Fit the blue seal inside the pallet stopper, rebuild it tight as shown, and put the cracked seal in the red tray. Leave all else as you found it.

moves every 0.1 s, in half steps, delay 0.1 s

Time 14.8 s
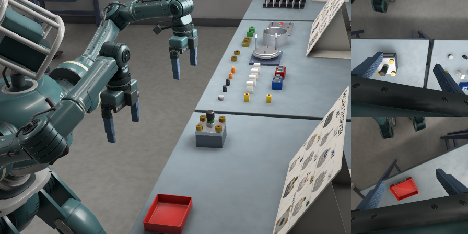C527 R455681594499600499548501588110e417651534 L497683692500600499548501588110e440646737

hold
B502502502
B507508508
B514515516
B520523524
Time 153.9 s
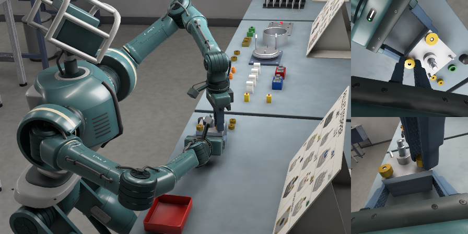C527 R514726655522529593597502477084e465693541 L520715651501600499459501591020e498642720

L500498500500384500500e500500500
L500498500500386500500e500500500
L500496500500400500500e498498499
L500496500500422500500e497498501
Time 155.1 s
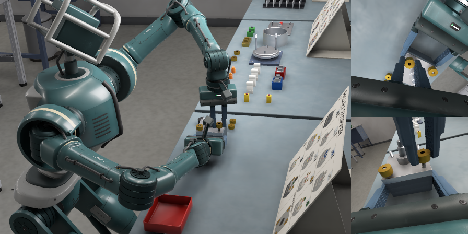C527 R514726655522529593597502477084e465693541 L520713650501600500400501498020e497640720

L518478513
L534482526
L547494540e503518524
L557502547
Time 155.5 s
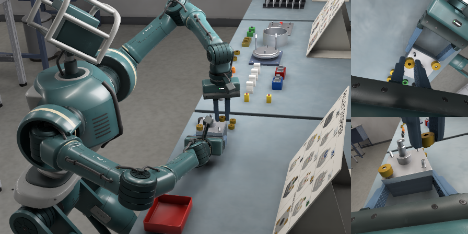C527 R514726655522529593597502477084e465692541 L525708654501600500400501498020e496641724

L560504550
L558504549
L560504550
L558504545
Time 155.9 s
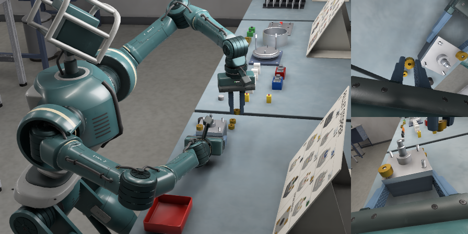C527 R514726655522529593597502477084e465692541 L538709665501600500400501498020e497645728

L548516538
L535534529
L519548516
L504556504e511526505
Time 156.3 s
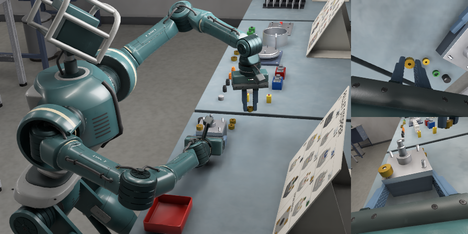C527 R514726655522529593597502477084e465693541 L548715673501600500400501498020e499649729

L498560499
L498556499
L498540499
L500524500
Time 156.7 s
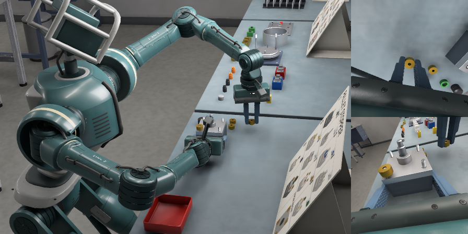C527 R514726655522529593597502477084e465692541 L548727673501600500400501498020e501654729

L500514500
L500508500
hold
hold
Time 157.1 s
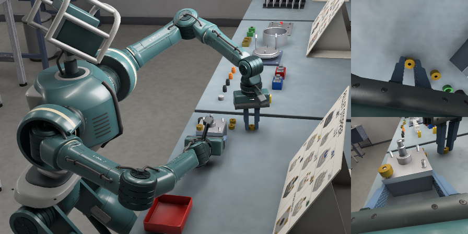C527 R514726655522529593597502477084e465692541 L548730673501600500400501498020e501655729

L500500500
hold
L500500500500500500515
L498500499500500500510
